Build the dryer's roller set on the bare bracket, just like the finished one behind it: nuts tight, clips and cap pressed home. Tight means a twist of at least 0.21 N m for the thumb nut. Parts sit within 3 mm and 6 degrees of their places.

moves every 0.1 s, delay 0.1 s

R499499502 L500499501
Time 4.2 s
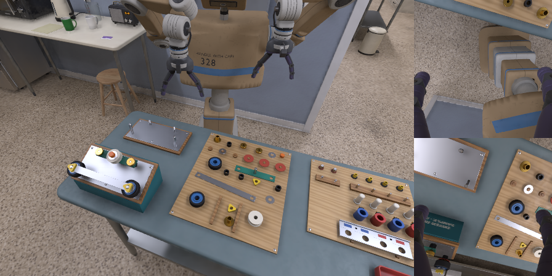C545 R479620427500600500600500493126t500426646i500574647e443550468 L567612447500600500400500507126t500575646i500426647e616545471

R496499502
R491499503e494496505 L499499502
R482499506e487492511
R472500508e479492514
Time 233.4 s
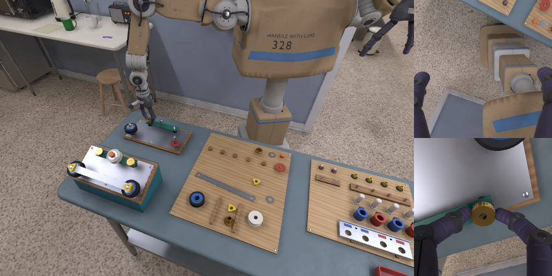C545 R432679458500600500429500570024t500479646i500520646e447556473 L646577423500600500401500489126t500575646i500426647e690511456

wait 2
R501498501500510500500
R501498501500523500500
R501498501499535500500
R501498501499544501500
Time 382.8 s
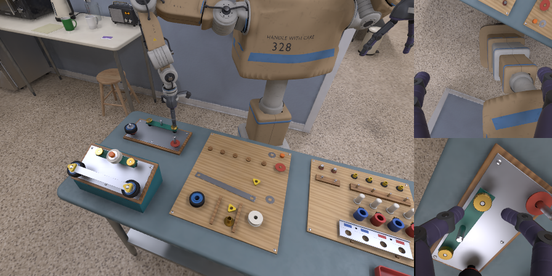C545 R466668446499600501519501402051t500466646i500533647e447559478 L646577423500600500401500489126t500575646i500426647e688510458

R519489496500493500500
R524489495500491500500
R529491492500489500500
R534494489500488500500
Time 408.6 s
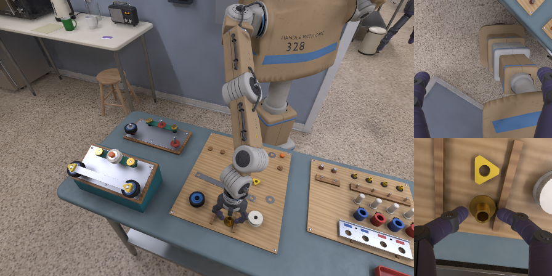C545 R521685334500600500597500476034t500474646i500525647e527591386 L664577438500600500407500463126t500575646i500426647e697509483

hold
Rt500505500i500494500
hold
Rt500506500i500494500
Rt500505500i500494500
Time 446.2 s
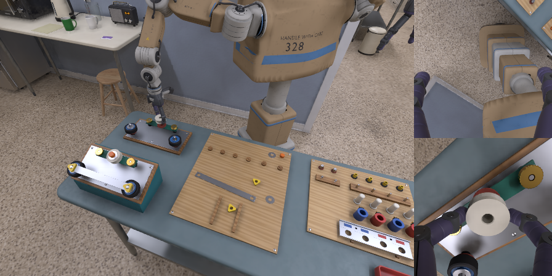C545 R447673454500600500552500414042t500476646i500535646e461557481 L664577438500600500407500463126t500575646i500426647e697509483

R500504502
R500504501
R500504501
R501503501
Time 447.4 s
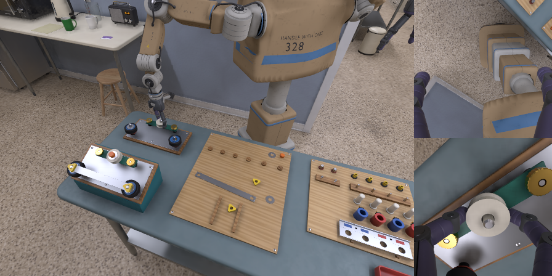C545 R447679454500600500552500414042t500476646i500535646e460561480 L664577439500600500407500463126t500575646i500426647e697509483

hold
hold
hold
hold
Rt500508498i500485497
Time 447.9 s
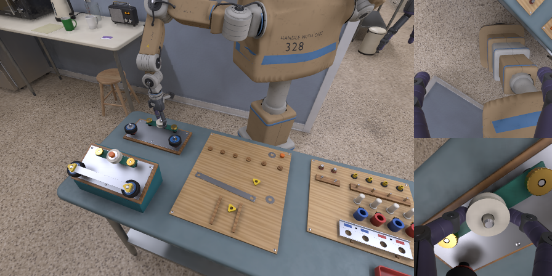C545 R447679454500600500552500414044t500474646i500535646e460561480 L664577438500600500407500463126t500575646i500426647e697509483

Rt500503499i500494499
Rt500499500i500501500
Rt500497500i500503500
Rt500496500i500505500
Rt500481500i500514500
Rt500483500i500511500
Ri500504500
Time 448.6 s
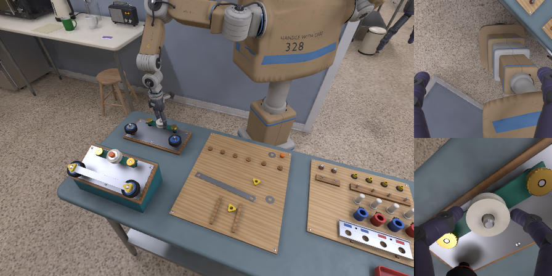C545 R447679454500600500552500414070t500459646i500546646e460561480 L664577439500600500407500463126t500575646i500426647e697509483

Ri500498500
hold
hold
R500493501
R500485501
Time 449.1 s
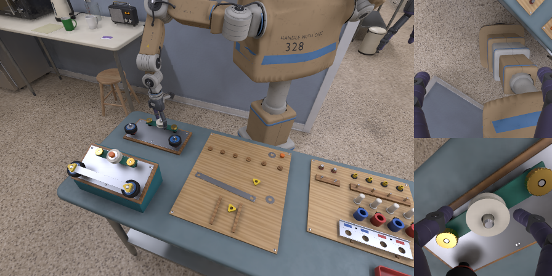C545 R447679454500600500552500414072t500456646i500545646e460561480 L664577439500600500407500463126t500575646i500426647e697509483

R501479501
R501476501
R500477501
R500480501
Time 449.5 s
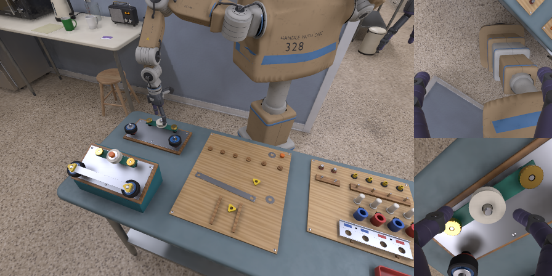C545 R447670454499600500552500414072t500456646i500545646e462553482 L664577439500600500407500463126t500575646i500426647e697509483

R500487500e502488498
hold
R501498501
hold
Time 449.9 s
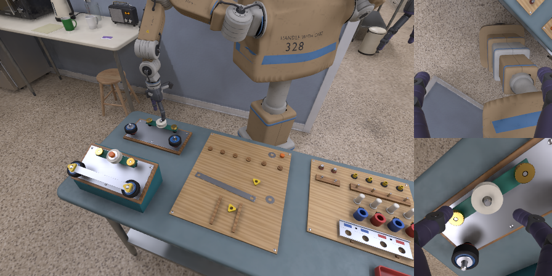C545 R447666454500600500552500414072t500456646i500545646e462550481 L664577438500600500407500463126t500575646i500426647e697509483

hold
Rt500497501i500503501
Rt500488503i500511502
Rt500480502i500521501
Rt500478500i500525499
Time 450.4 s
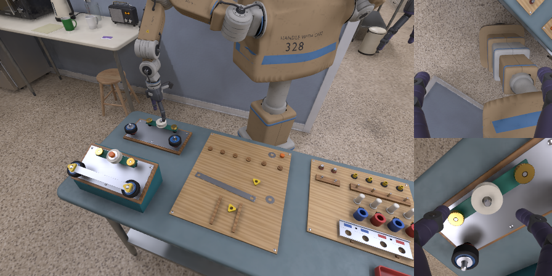C545 R447666454500600500552500414095t500444648i500555648e462550481 L664577439500600500407500463126t500575646i500426647e697509483

Rt500481497i500519498
Rt500489498
hold
Rt500499500
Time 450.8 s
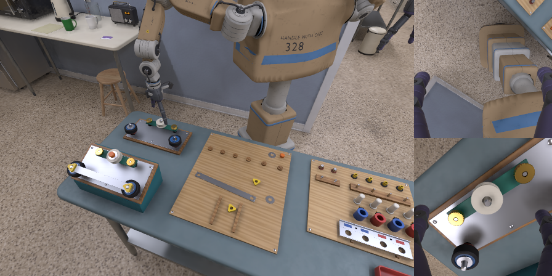C545 R447666454500600500552500414126t500425646i500574647e462550481 L664577439500600500407500463126t500575646i500426647e697509483

Rt500503500i500496500
R502498499t500513500i500488500
R505497498i500488500
R508495496t500510500i500489500e500494494
R511493493t500507500i500489500e499489488
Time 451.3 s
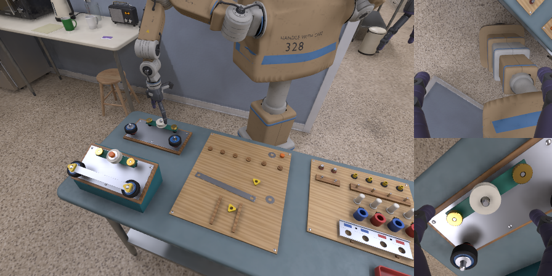C545 R448665453500600500552500414108t500437646i500562647e462548480 L664577439500600500407500463126t500575646i500426647e697510483

R514491490t500505500i500489500
R516490488t500505500i500489500
R520492485500499500500t500506499i500489498
R524495481500498500500t500507500i500489494
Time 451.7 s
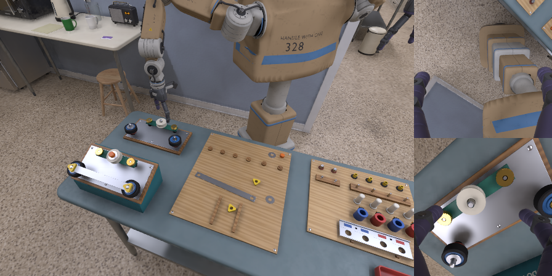C545 R454662448499600500552500414088t500444647i500549647e462545476 L664577438500600500407500463126t500575646i500426647e697509483

R526498479500498499500t500508500i500488489
R529499476499498499500t500508499i500487486
R531499475499498500500t500508496i500490489
R532499474500498500500t500508493i500497494
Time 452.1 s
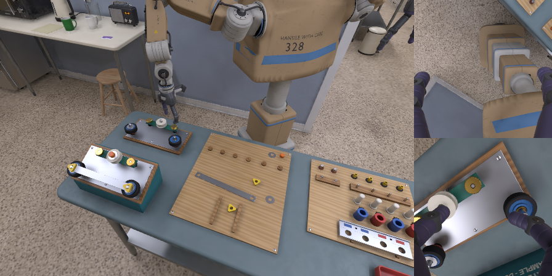C545 R468662436500600500555500416059t500456645i500531633e459547468 L664577438500600500407500463126t500575646i500426647e697509483

R533499474500497500500t500509490i500498498
R534498473500497500500t500512489
R533497474500498500500t500508498i500495498
R532498474500498500500t500499500i500499500
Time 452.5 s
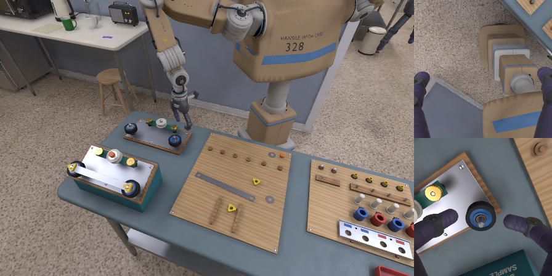C545 R482661424499600500558501418044t500469634i500529630e457552453 L664577438500600500407500463126t500575646i500426647e697509483

R532499474500498500500t500499496i500501500
R532499474500498500500t500501494i500502501
R533500473500497500500t500503495
R532502475t500500501i500497499
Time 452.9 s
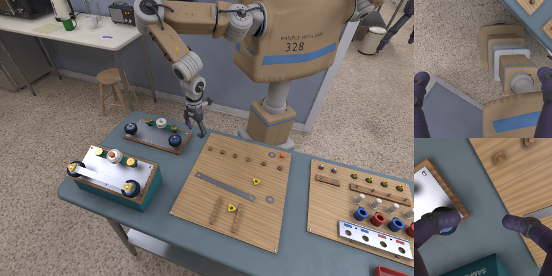C545 R496662411500600501561501421044t500469630i500529630e458562435 L664577438500600500407500463126t500575646i500426647e697509483

R533502475499498500500t500498502i500501500
R534501475499497500500t500500501i500498499
R534502475t500504498i500495499
R534504474500498500500t500507497i500491497e526520462
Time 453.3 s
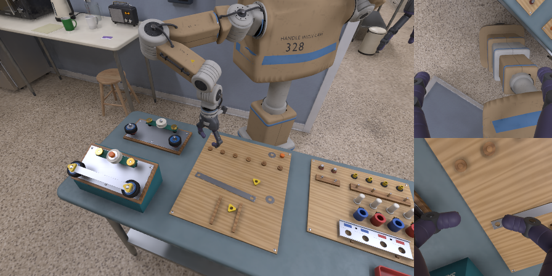C545 R510663400500600500563500423042t500469631i500527630e466573418 L664577438500600500407500463126t500575646i500426647e697509483

R533505474500497500500t500500499i500502501
R534506474t500499500e531511465
R533506475499498500500e532506467
R533505474499497500500e533502469
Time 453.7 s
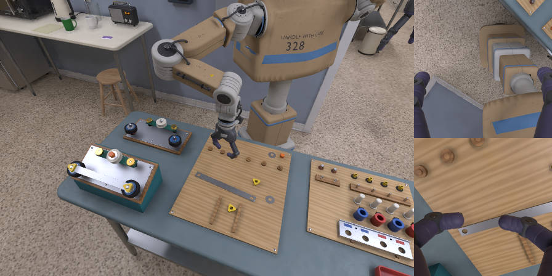C545 R523666389500600501565501424040t500470630i500527630e479578403 L664577438500600500407500463126t500575646i500426647e697509483

R533506475e535499472
R532506475499498500500i500501500
R531507476499497500500
R531508476499497500500e536505482
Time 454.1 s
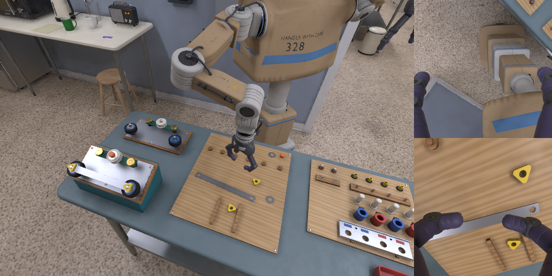C545 R539670375500600501569501427042t500470630i500529631e494579392 L664577438500600500407500463126t500575646i500426647e697509483

R530508477499498500500
R530508477499498500500
R527508479499498500500
R523508482499498500500
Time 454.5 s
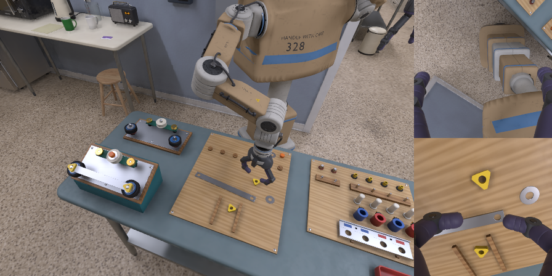C545 R551675365499600501571501430043t500470630i500529631e509581386 L664577438500600500407500463126t500575646i500426647e697509483

R520508484
R518509486
R515508489
R512507492
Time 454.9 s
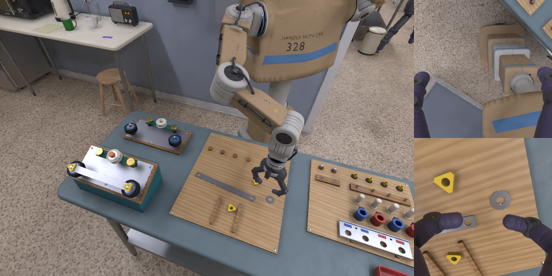C545 R559679358499600501572501430043t500470630i500529631e521584385 L664577438500600500407500463126t500575646i500426647e697509483

R509505495
R506503497
R503500498
hold
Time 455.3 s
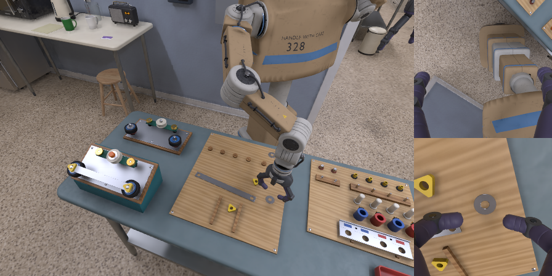C545 R562681355499600500572501430043t500470630i500529631e526585385 L664577438500600500407500463126t500575646i500426647e697509483

hold
hold
hold
R499499502
R498499502
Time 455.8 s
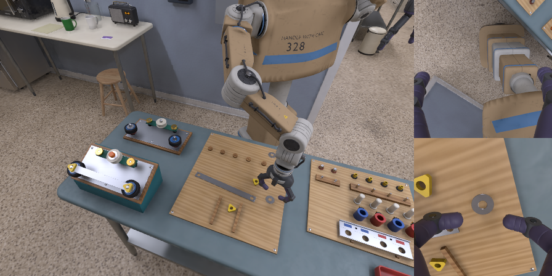C545 R562681355500600500572500430043t500470630i500529631e526585385 L664577438500600500407500463126t500575646i500426647e697509483

hold
hold
R500500501
R500502501
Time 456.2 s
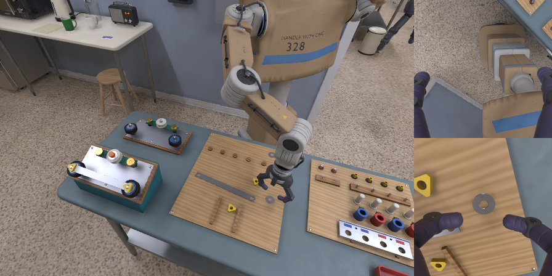C545 R562682355499600500572500430043t500470630i500529631e526586385 L664577438500600500407500463126t500575646i500426647e697509483

R500505501
R500507500
R499508501
R499508502
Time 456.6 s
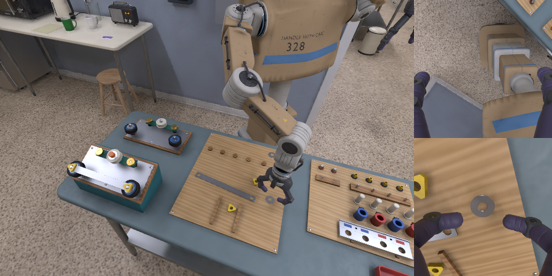C545 R562685355499600500572501430043t500470630i500529631e527588385 L664577438500600500407500463126t500575646i500426647e697509483

R499508501
R500508501
R499506502
R499504502
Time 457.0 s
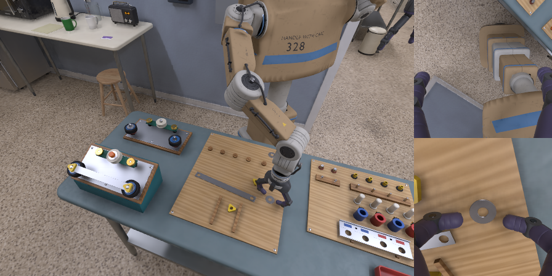C545 R562689355499600500572501430043t500470630i500529631e529590386 L664577438500600500407500463126t500575646i500426647e697509483

hold
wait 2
R500499502
R501501502
R501502502
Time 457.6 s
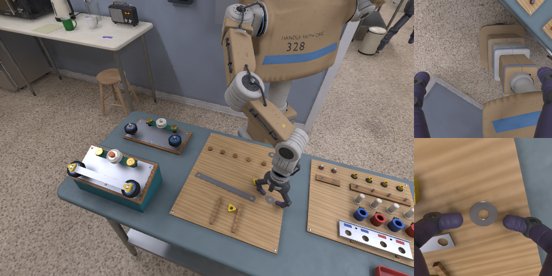C545 R562690355500600500572500430043t500470630i500529631e529591386 L664577438500600500407500463126t500575646i500426647e697509483

R500501501
R500500501
hold
R499499502
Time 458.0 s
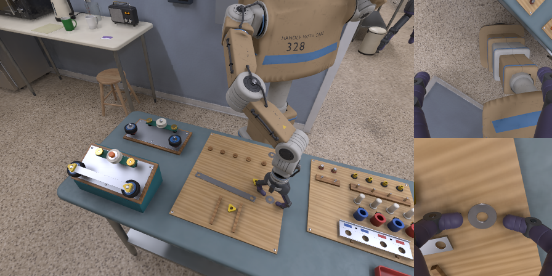C545 R562691355500600500572500430043t500470630i500529631e530591386 L664577438500600500407500463126t500575646i500426647e697509483

R499499502
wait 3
R500500502
hold
hold
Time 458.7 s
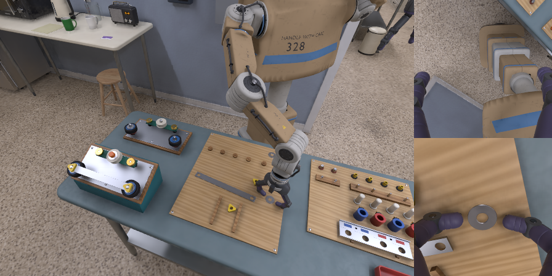C545 R562691355500600500572500430042t500470630i500529630e530591386 L664577438500600500407500463126t500575646i500426647e697509483

hold
hold
Ri500501501
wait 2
Rt500506500i500496501
hold
Ri500495500
R499500502t500503500i500495500
Ri500495500
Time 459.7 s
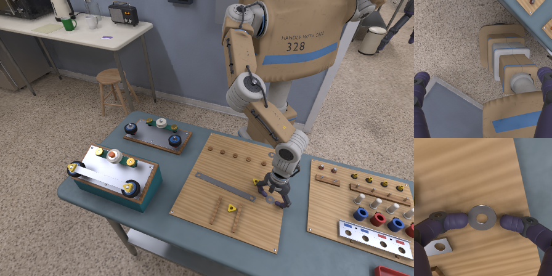C545 R562691355500600500572500430031t500476630i500524630e530592386 L664577438500600500407500463126t500575646i500426647e697509483

Rt500497500
Ri500496501
Ri500496501
Ri500496501
Ri500496501
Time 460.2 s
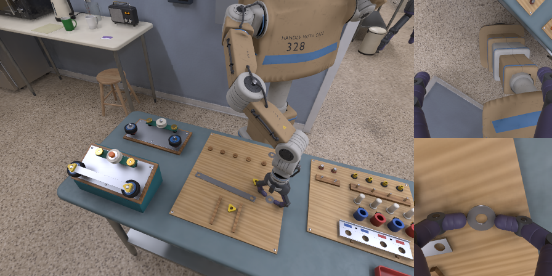C545 R562691355500600500572500430028t500474630i500518630e530592387 L664577438500600500407500463126t500575646i500426647e697509483

Ri500496501
Ri500495500
Rt500502500i500500501
Rt500505500i500498499
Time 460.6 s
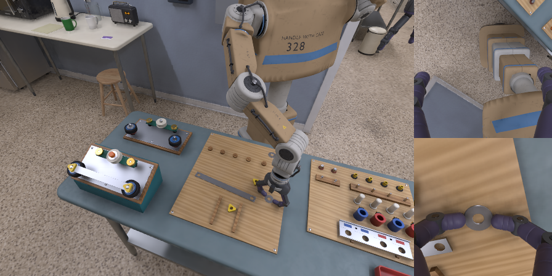C545 R562691355500600500572500430026t500473630i500516630e530592386 L664577438500600500407500463126t500575646i500426647e697509483

Rt500506499i500496498
hold
R499499501t500505499i500494498
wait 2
R500495501
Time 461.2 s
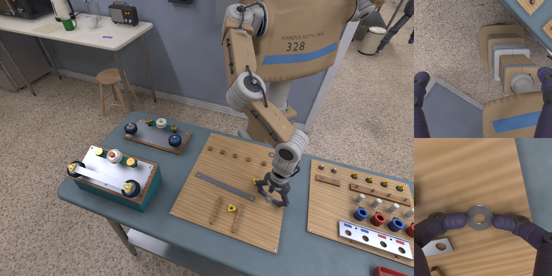C545 R562691355499600500572500430026t500475630i500517631e530591386 L664577438500600500407500463126t500575646i500426647e697509483

R500492501
R499490502
R499489502
R500488502
